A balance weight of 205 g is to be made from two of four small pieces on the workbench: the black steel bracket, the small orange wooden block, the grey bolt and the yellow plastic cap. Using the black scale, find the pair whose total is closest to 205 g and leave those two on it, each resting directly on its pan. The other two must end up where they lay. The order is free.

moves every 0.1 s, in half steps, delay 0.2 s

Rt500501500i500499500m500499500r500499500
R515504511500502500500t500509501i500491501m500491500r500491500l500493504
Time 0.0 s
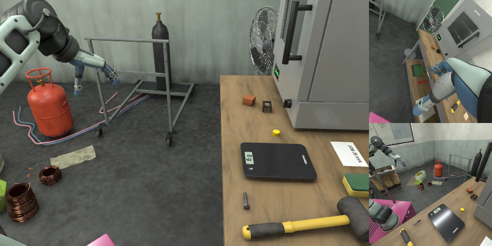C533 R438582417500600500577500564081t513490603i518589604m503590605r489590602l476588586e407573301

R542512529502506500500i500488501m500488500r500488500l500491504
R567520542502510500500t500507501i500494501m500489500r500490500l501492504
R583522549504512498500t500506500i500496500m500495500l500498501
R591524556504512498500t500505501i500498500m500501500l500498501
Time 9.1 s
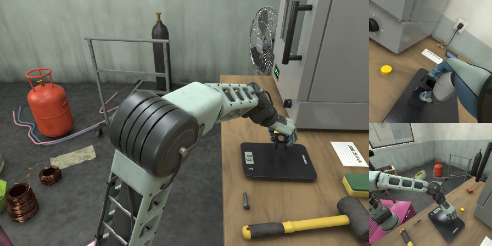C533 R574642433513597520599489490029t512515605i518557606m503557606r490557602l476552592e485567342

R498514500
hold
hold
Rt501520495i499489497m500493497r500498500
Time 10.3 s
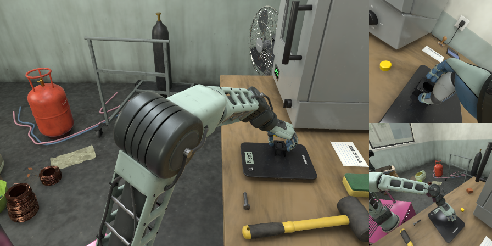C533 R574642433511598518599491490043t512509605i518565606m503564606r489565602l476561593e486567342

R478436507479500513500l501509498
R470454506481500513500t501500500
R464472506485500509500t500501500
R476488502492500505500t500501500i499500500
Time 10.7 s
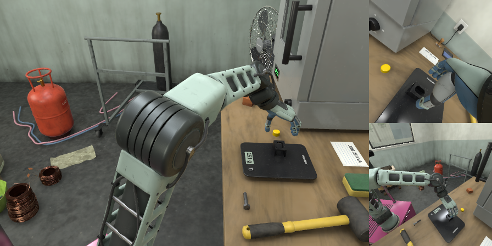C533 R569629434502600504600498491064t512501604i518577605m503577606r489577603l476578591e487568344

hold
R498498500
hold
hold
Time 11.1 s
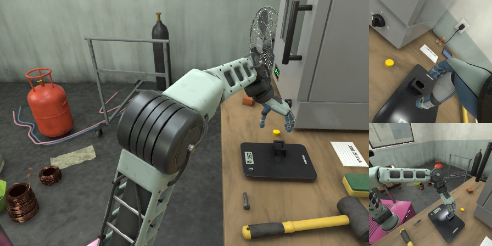C533 R566628434500600500600500491063t512502604i517577605m503577606r489577602l477577591e487568345

Rt500499500i500502500m500495499r500499500
Rt500495500i498506500m500480492r500485497l501495501
Rt500491500i496509500m501464474r501465483l503473499
Rt500490499i496509499m502468463r502460464l506457481
Rm501483471r502474461l504465462
Rl502486465
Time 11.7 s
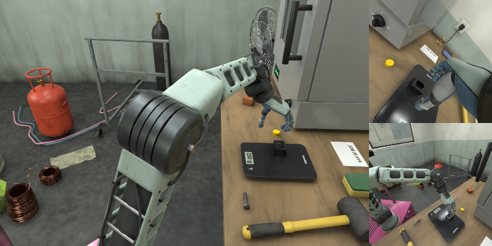C533 R566628434500600500600500491060t512496605i515584605m504554595r489559598l478567594e487568345

Rm500498494l499500479
Rm500499495l500501494
R494498494t500503501i499496501r500501496l500500496
R482498473t500509500i499490497
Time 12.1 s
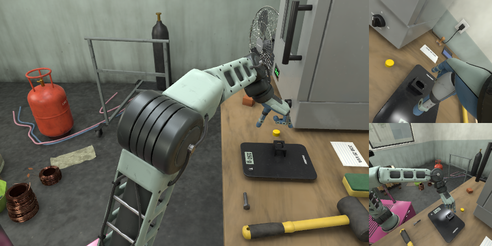C533 R566628434500600500600500491059t512490603i513588604m505536565r491533559l482533553e487568345

R467500446t500511496i500488492
R455500425t500512490i500490488
R449500415t501511487i501491489
R446502410t501510490i501490494
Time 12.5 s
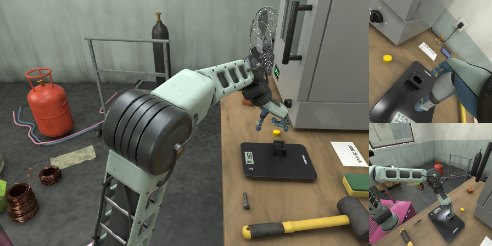C533 R562628426500600500600500491042t512501602i512574600m505536562r491534555l482533550e474564340

R444506412t501511495i501490498
R446508410t501510498i501495499
R450508411t500504500i501495500e373506504
R451512413t500501500i501495500e386512503
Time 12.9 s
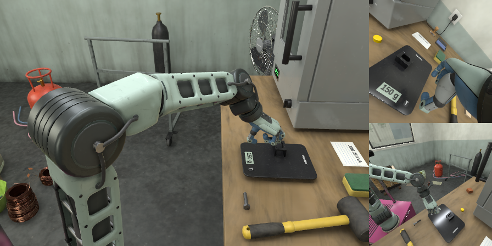C533 R550630407500600500600500491022t514514591i514562592m505536562r491534555l482533550e445561337

R451520415i500496500
R455528423t500502500
R462536435t501504500
R471540452t500501499i500498499
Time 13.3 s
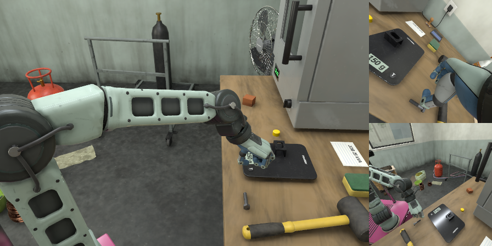C533 R541633390500600500600500491017t514517591i514558592m505536562r491534555l482533550e428563337

R482538467t500503499i501495499m501500499r500500499l501500498
R491524483t500500499i500499500m500501500r501500500l501500500
Rt500503499i500498499m500501500r500500499l501500500
Rt500501501i499503501m500500501r500500501l500500501
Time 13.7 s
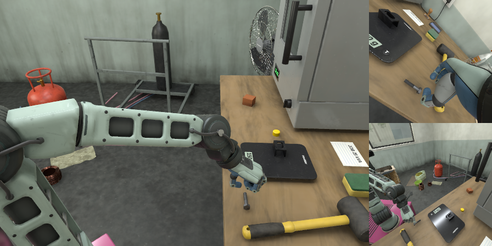C533 R535642379500600500600500491012t514521590i515554591m505536561r491534555l482533549e418566335

hold
R500502502
R505524512
R511548521
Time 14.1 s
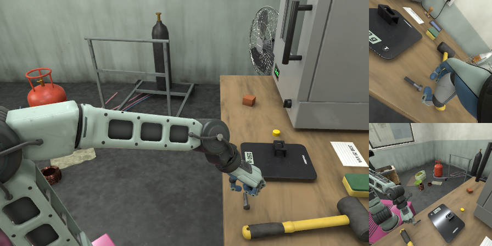C533 R535642379500600500600500491012t514522591i514557592m505536562r492534556l482533550e418565335

R509558519
R503556510
R500546504500498498500
R498534500
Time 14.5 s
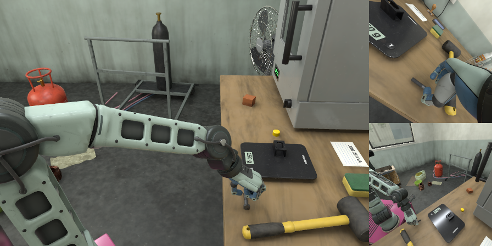C533 R537653382500600500600500491012t514522591i514557592m505536562r492534556l482533550e426564338

R498516498
hold
hold
Rt501505500i501495501
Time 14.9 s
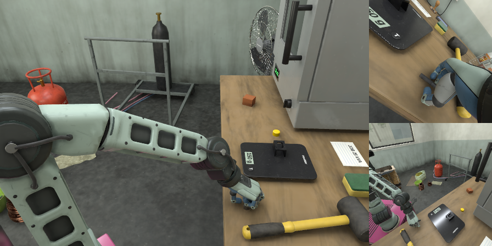C533 R537659383501600500600499491012t514522591i514557591m505536562r492534556l482533550e428563339

hold
hold
Rt500502500i500495500
Ri500495500
R500500498t499501500
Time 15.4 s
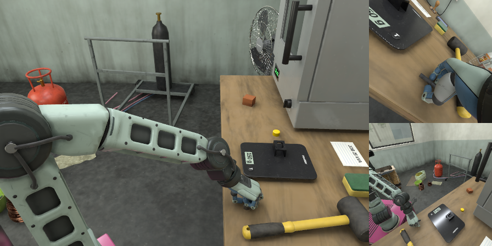C533 R537659383501600500600499491005t515526591i515552591m505536562r492534556l482533550e428563339

R500500498t500502500i501496501
Rt500501500i501496501
Rt500500499i500499499
Rt500503498i500498498m500500498r500500498l500500498
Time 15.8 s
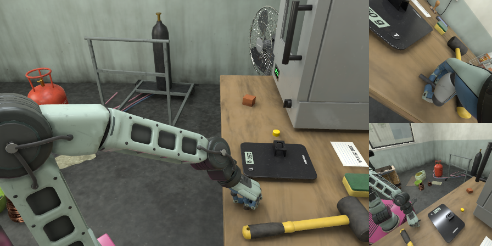C533 R537659383501600500600499491002t515528591i516548592m505536562r492534556l482533550e428563339

Rt501507497i501496497m500500497l501500498
R498500500t501506498r500500497l501500498
Rt501506498i501495498m500500497l501500498
R498492500r500500498
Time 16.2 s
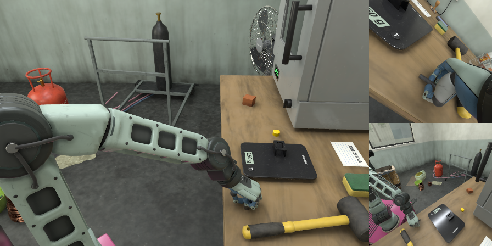C533 R537659382500600500600500491000t515529590i516547590m505536560r492534554l482533548e428563339

R498482500i500494498m500500497r500500498l500500498
R498468500t501506498r500500498l500500498
R496456500
R498448500t500506498i501495498m500500498r500500498l500500498
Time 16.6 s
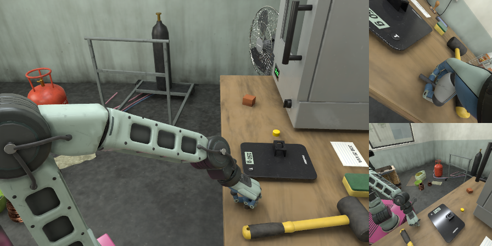C533 R537657383500600500600500491000t515529590i516546591m505536557r492533551l483533546e427564339

R498448500i501496499m500500498r500500498l500501498
R498458498t500502500i500498500r500501498
R498480498t500501500i500499500m500501499
Rm500501500r499502500l500501500
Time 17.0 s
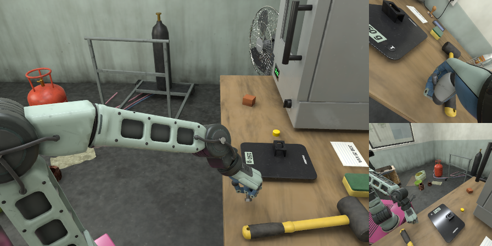C533 R537647383500600500600500491000t515533589i517542590m505536555r492533549l482533544e423564337

Ri500498500m500501501l500501501
Rm500500502r500501501
Rl500500501
Rt500502500r500500501
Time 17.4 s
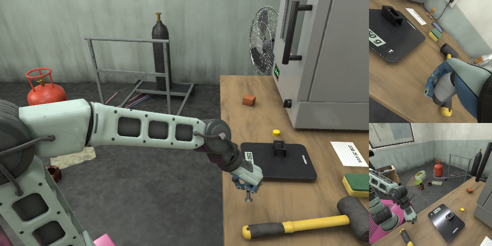C533 R537645383500600500600500491000t515533590i516543591m505537554r491535549l482535544e422564336

R500498500t500503499
hold
Ri500497498
hold
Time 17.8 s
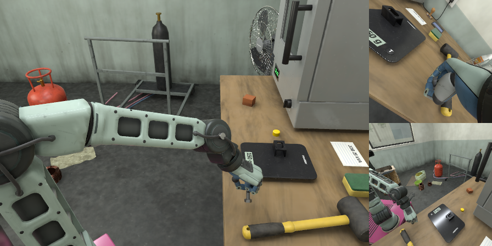C533 R537645383500600500600500491000t515533590i516542591m505537555r491535550l482534545e423564336

hold
R498508498
R498518498
R498522496
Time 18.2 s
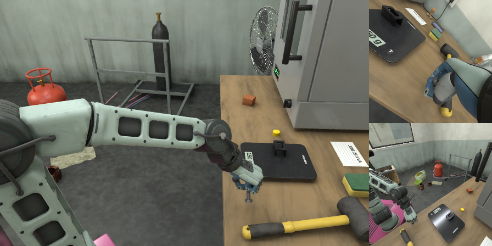C533 R537645383500600500600500491000t515533590i516542591m505537555r491535550l482534545e423564337

R498522496
R498520496
R498516496
hold
